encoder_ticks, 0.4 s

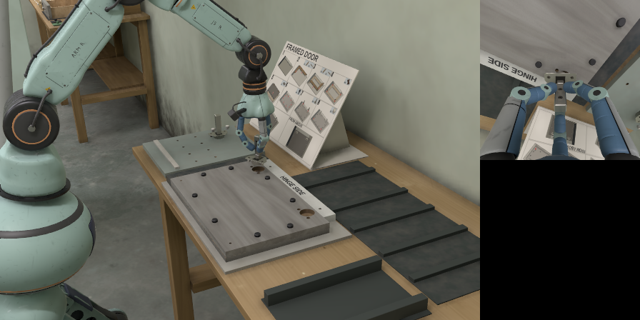R joints 4 28 95 1 49 -92, 508 -37 93, 1 0 -100, 5 100 0, 14, tips 0 -14 146, 13 7 146, -14 8 146. Torso joints 255. Base. Camera -71 -1340 699, 34 84 -41, 92 -40 -5
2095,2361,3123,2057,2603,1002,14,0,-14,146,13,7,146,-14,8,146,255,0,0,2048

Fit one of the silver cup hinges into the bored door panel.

2164,2371,3109,2072,2609,1005,0,0,-2,140,-2,-2,137,1,0,138,255,0,0,2048
